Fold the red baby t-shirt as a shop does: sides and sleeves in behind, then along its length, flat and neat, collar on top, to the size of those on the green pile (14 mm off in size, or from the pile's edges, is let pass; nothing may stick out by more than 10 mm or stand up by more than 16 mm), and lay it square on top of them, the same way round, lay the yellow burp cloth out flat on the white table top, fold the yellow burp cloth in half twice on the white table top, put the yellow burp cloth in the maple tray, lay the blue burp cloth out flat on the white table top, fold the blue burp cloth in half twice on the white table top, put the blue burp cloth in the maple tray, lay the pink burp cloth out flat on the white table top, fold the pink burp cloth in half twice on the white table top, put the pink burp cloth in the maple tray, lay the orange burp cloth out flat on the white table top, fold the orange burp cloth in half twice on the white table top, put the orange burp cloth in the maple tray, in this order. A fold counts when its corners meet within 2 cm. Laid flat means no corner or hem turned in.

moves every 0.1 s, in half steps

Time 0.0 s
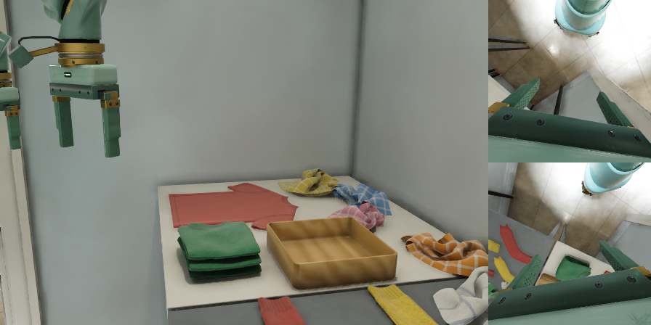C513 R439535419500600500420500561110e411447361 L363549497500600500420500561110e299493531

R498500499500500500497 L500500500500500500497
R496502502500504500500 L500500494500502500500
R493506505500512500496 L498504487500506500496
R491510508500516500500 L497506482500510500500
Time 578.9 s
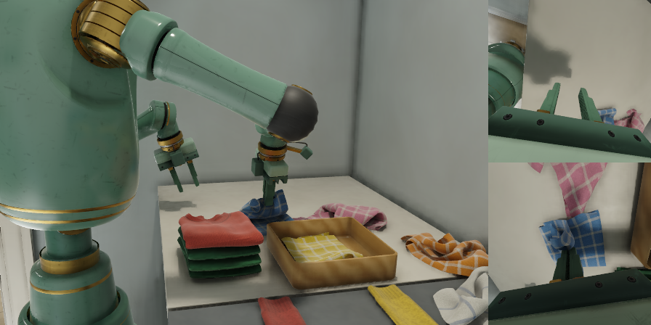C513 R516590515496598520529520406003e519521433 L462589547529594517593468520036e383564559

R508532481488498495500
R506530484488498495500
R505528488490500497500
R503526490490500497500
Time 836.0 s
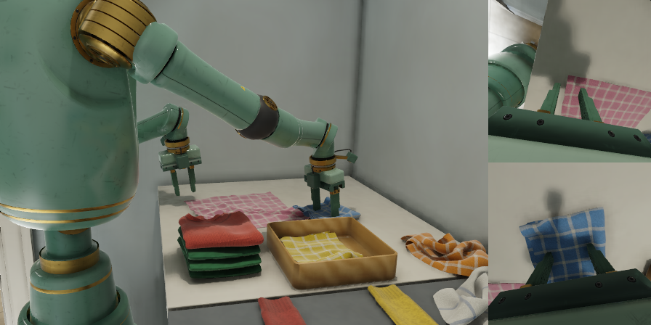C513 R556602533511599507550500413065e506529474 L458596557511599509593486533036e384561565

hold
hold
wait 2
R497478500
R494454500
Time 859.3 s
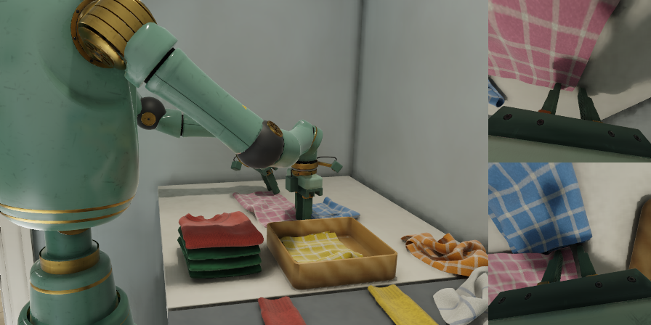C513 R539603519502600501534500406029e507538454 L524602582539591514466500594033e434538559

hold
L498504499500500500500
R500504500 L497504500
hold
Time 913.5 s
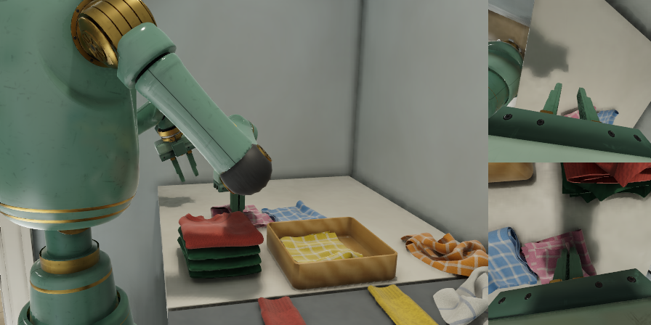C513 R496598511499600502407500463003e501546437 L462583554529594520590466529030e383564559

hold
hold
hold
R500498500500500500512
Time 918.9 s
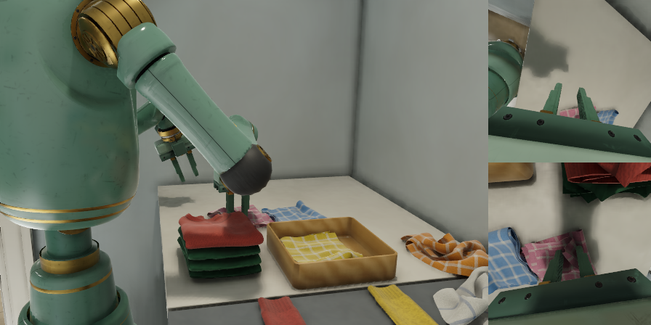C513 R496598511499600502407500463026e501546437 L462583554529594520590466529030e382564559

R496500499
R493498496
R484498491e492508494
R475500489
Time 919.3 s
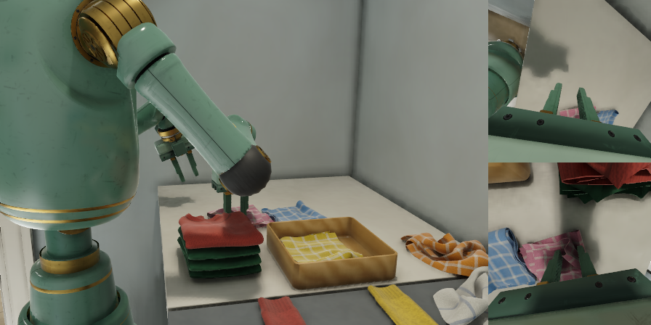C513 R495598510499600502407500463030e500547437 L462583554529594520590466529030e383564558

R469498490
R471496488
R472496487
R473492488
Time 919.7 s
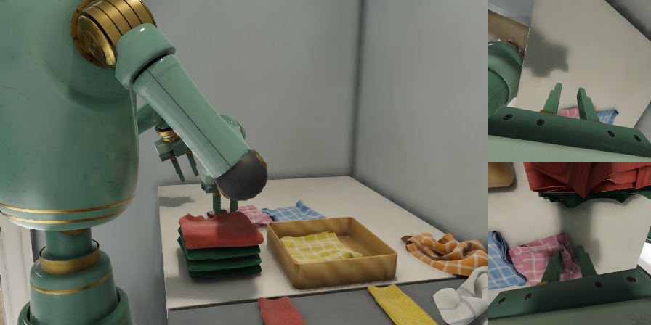C513 R488598507500600503407501464030e499548435 L462583554529594520590466529030e383564558

R483480489
R495468490
R499456492
R499448492499500502504
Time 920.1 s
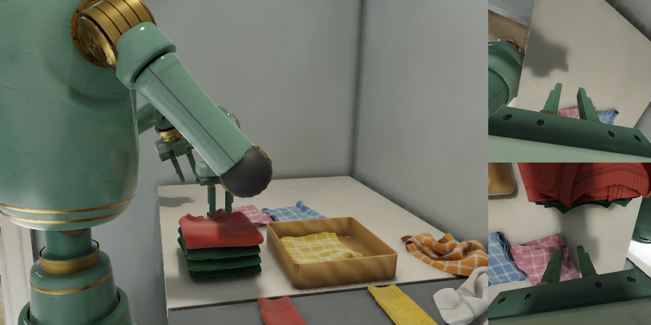C513 R486591505500600503407501464030e501546434 L462583554529594520590466529030e383564558

R499450489502500501500
R502454486503500503500
R510460485507500504500e512484473
R517464483513500506500
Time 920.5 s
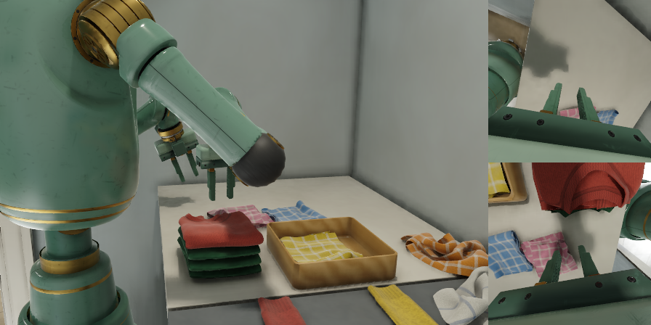C513 R487582503498600505407500464034e506541431 L462583554529594520590466529030e383564558

R521468478515498507500
R525470477513498506500
R526474475512500505500
R525476477512500505500
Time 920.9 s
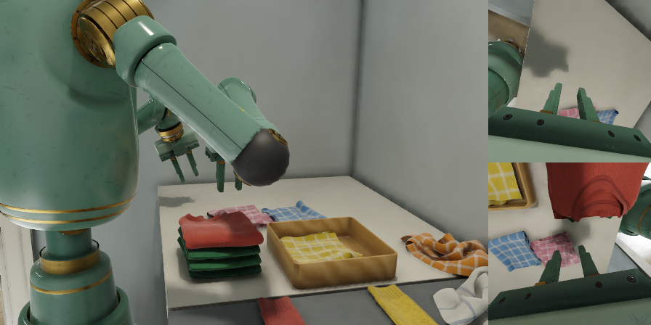C513 R493574497494598517407500463034e506536419 L462583554529594519590466529030e383564558

R524480478510500506500
R523484482507500504500
R513490490504500501500
hold
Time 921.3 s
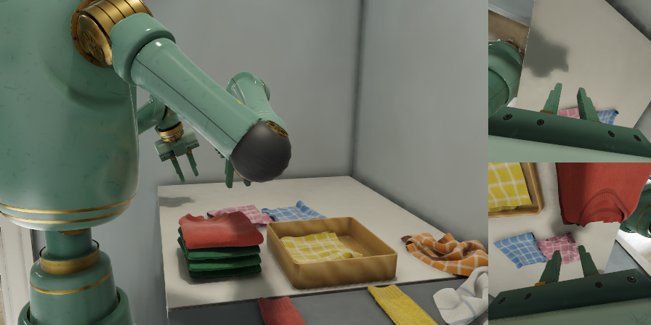C513 R497571494491597523407500463034e506533411 L462583554529594520590466529030e383564558

hold
hold
hold
R509510518497504497500
R519520537492506494500e503524549
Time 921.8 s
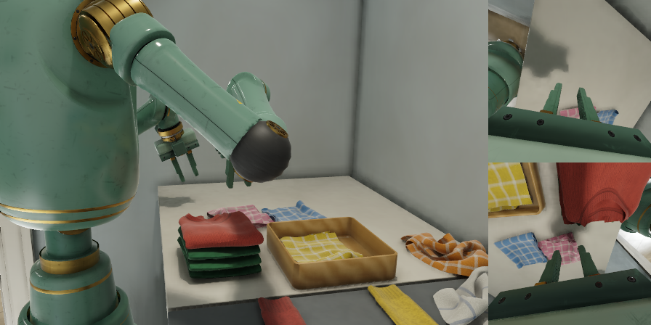C513 R497571494491597522407500463034e506533413 L462583554529594520590466529030e383564558

R525526548491508489500e503528565
R528532550489510488496e503526568
R529540546488510487500
R529548543489512485500
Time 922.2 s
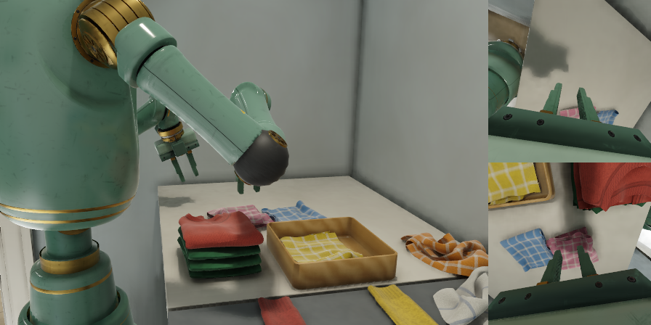C513 R504579506501599513405505470030e507539428 L462583554529594520590466529030e383564558

R529554537490512487500
R527556530492510491500
R522552521494510492500
R517544514496508492500
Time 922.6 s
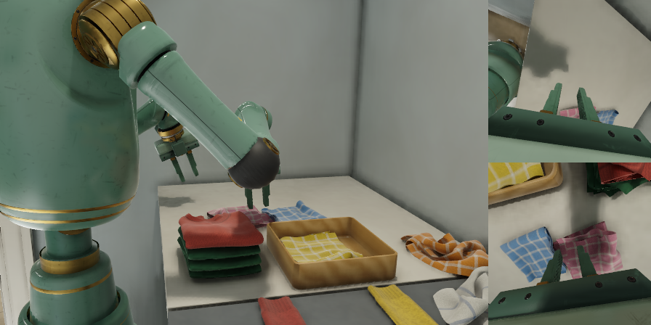C513 R510591513509599506403510478030e504544437 L462583554529594520590466529030e383564558

R509524508
R502506501500502497500
hold
R500500500500500500500
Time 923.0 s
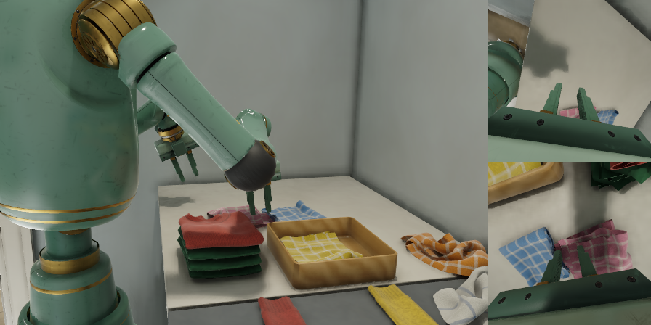C513 R511594514511599505403512480030e503545439 L462583554529594520590466529030e383564558

hold
hold
R502506501500506494500
R503512505499510492496
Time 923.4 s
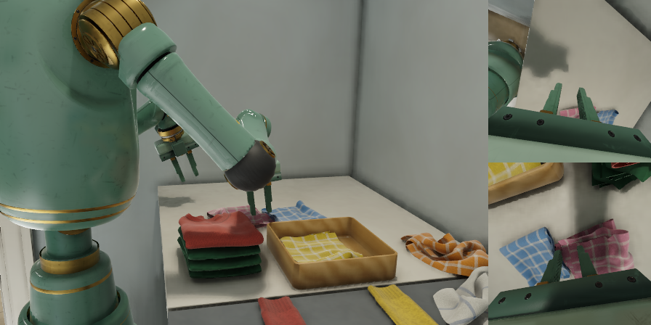C513 R511595514513599504403513481030e502545439 L462583554529594520590466529030e383564558

R504514508499512489500
R504514508499512489500
hold
R500502500500502497500
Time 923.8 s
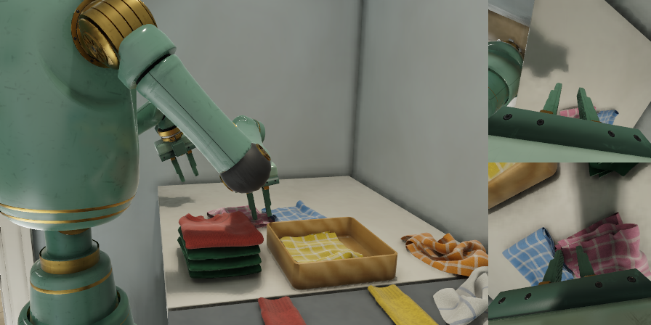C513 R512598515519598502403520489026e500547442 L462583554529594520590466529030e383564558

hold
hold
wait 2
R498500499
R498504499
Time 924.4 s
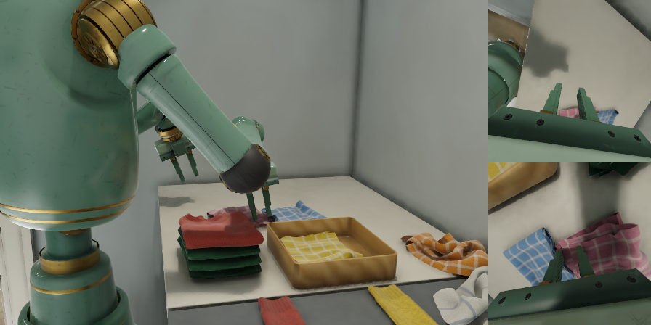C513 R512598515520598502403520489026e500547442 L462583554529594520590466529030e383564558

R500506500
R500506500
R500504500
R500504500
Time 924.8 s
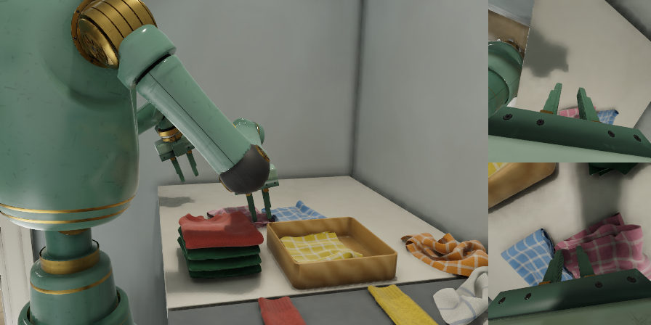C513 R512599515520598502403520489026e500547442 L462583554529594520590466529030e383564558

R499504502
R499504502
R498504499
R500506497
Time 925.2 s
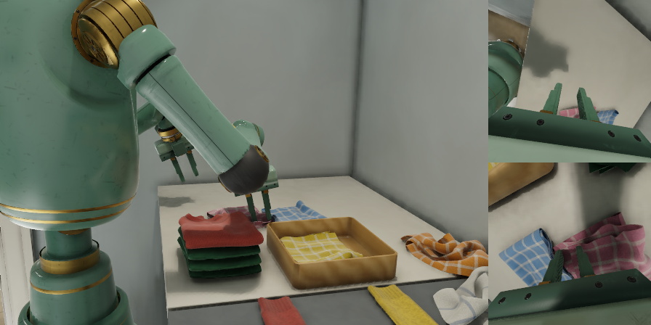C513 R512601515520598502403520489026e500548442 L462583554529594520590466529030e383564558

hold
R500504500
R500500500
hold
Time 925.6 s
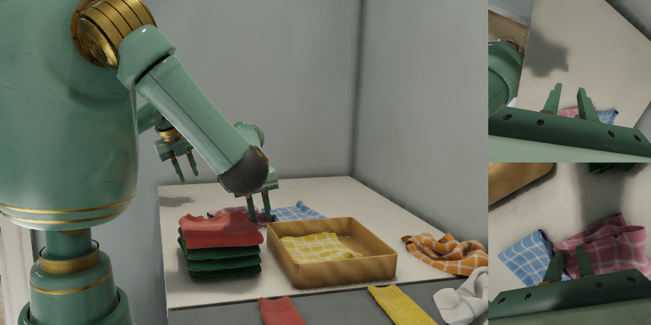C513 R512601515520598502403520489026e500548442 L462583554529594520590466529030e383564558

hold
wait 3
R498500499500500500495
R496500499500500500490
R494500498
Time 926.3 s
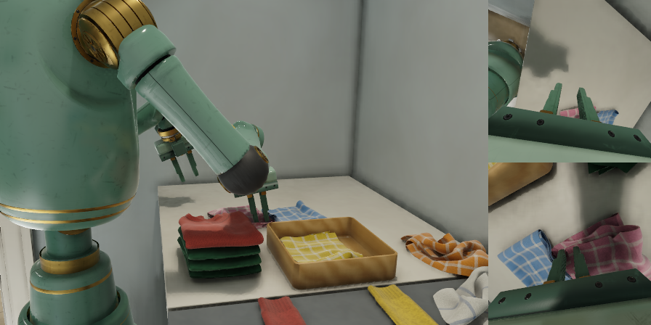C513 R512601515520598502403520489016e499548442 L462583554529594520590466529030e383564558

R493500499500500500496
hold
R496500499
R497500500
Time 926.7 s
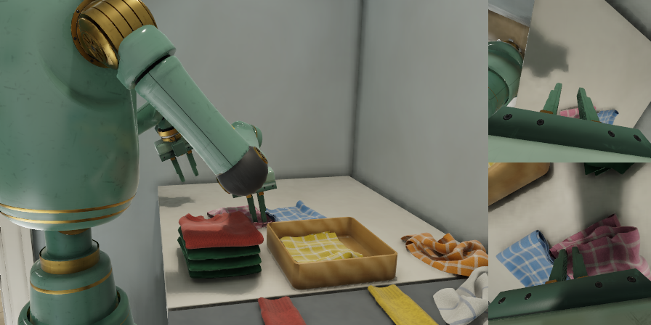C513 R511601515520598502403520489012e499548441 L462583554529594520590466529030e383564558

hold
hold
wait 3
R498500499500500500497
R497500497
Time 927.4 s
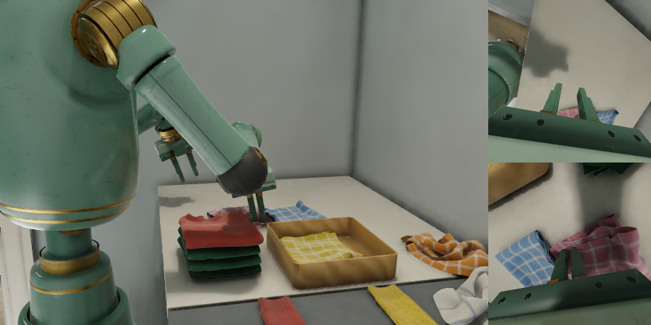C513 R510601515520598502403520489008e499548442 L462583554529594520590466529030e383564558

R496502499500500500497
R496502499
R497502497500500500505
hold
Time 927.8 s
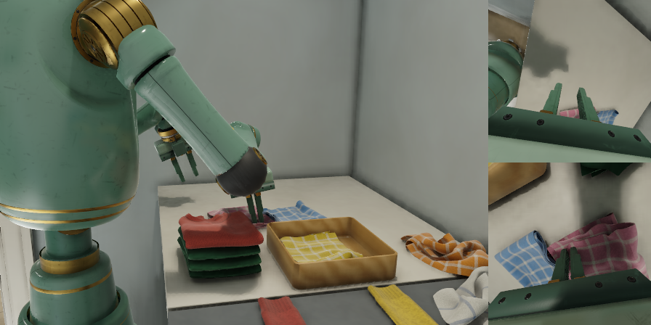C513 R510601515520598502403520489006e499548441 L462583554529594520590466529030e383564558

hold
R498500499500500500497
hold
hold
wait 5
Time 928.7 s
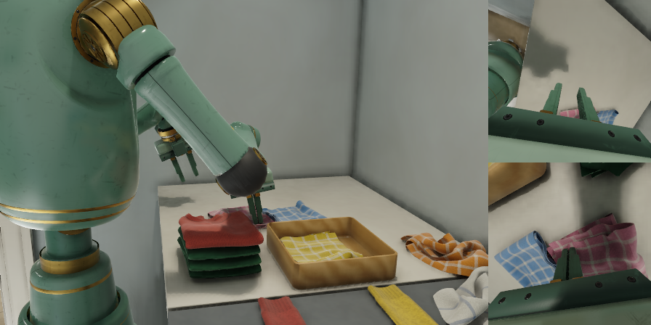C513 R510601515520598502403520489002e499548441 L462583554529594520590466529030e383564558

R500490503
R502480504
R502476504
R502478504
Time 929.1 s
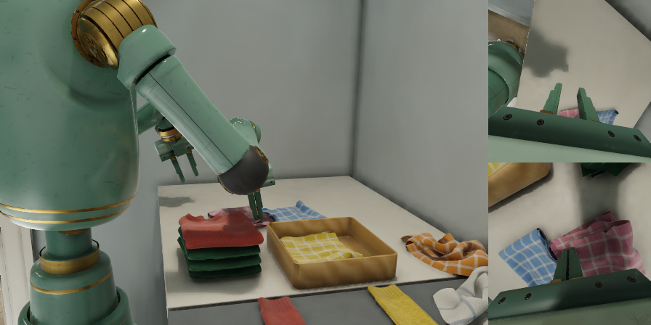C513 R510598515520598503403520489002e500547442 L462583554529594520590466529030e383564558

R500486503
hold
hold
hold
R503494500500498497500
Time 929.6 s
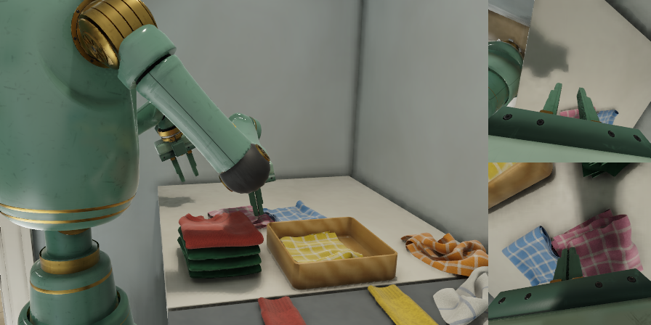C513 R510596516520598502403520489002e500547442 L462583554529594520590466529030e383564558

R507490501500496497500
R510490501501494496500
R512492502501492493500
R512496502501490493500
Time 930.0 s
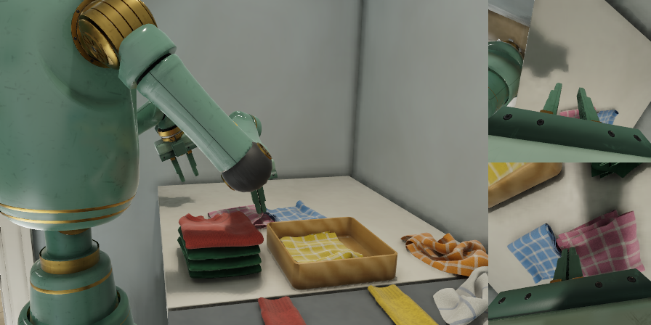C513 R512595516523597503404523485002e501546442 L462583554529594520590466529030e383564558

R510502501500490494500
R510508498502492494500
R511514496502492494500
R510516495501492496500
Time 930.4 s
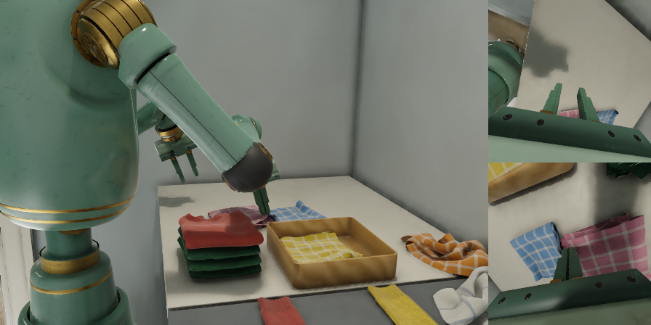C513 R515596516527596506407528478002e501546440 L462583554529594520590466529030e383564558

R507516495501494496500
R503510497
hold
hold
hold
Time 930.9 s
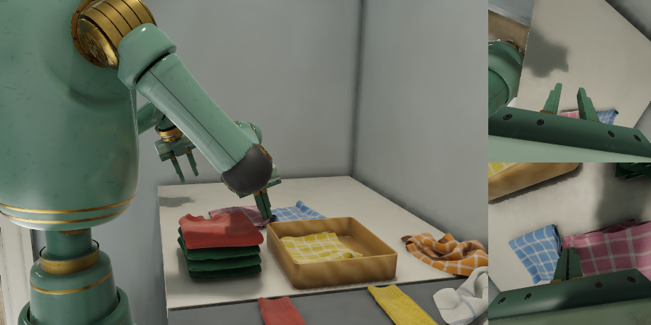C513 R515599515529595507408530476002e501546439 L462583554529594520590466529030e383564558

R498500499500498500500
R498504496
R498504496
R498504496
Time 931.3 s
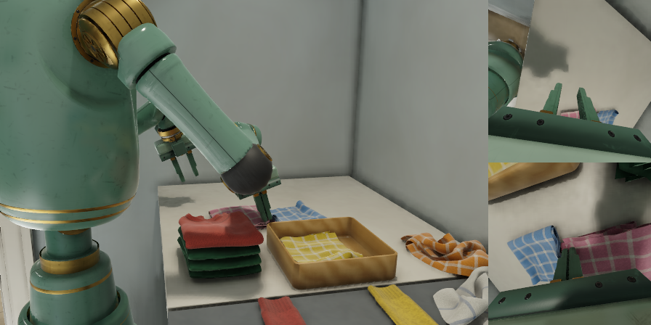C513 R515599515529595508408530475002e501546438 L462583554529594520590466529030e383564558

R498502496
hold
hold
hold
R502498501502500501507
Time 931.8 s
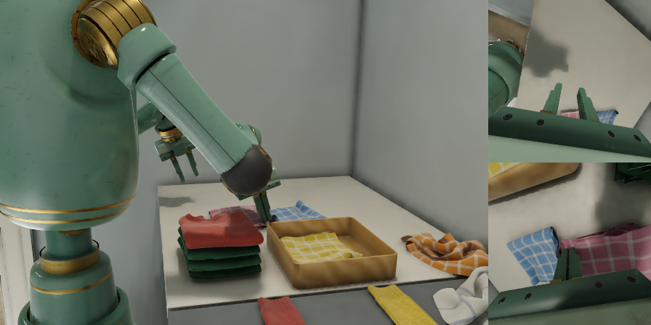C513 R515600514529595508408530475002e501546438 L462583554529594520590466529030e383564558

R506496502
R509494502
R510492501500500500504
R508488499497500503500
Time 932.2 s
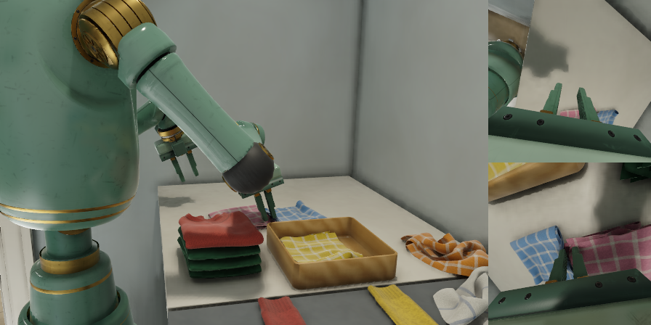C513 R517598514528596508408529475012e502546438 L462583554529594520590466529030e383564558

R504486498498500506500
R500482497498500509500
R498478496497500510504
R498478496498500509500
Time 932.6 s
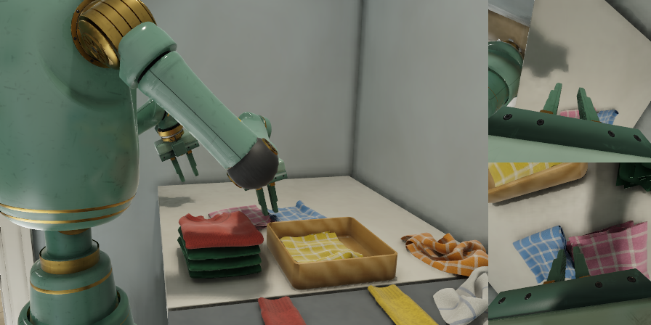C513 R517594514522597506406522475016e504544438 L462583554529594520590466529030e383564558

R497480497499500507500
R498488499
hold
hold
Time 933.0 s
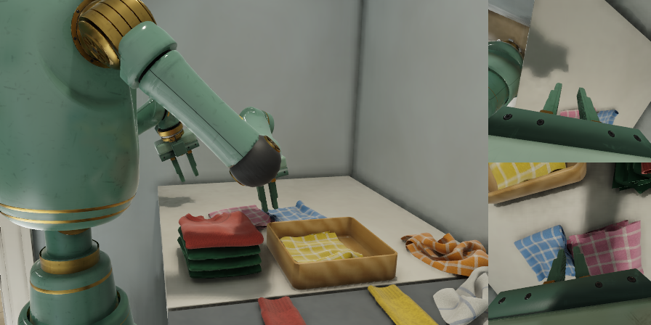C513 R517592514519598506405520475016e505543438 L462583554529594520590466529030e383564558

R498498499499494502500
R497498497496486502500
R498498496496482502500
R500498497497482500500
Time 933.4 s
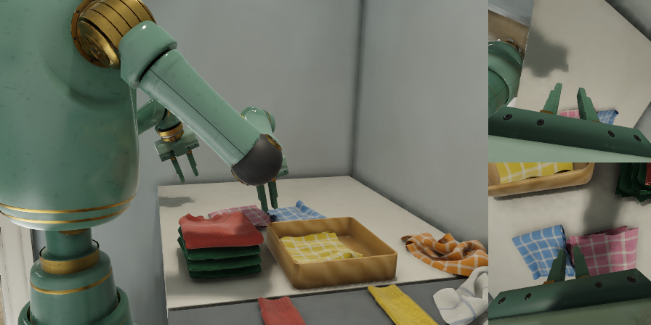C513 R517592513518598505408518466016e505542438 L462583554529594520590466529030e383564558

R498498499497480500500
R497498497496478502505
R497498497495476503500
R498500499496474502500
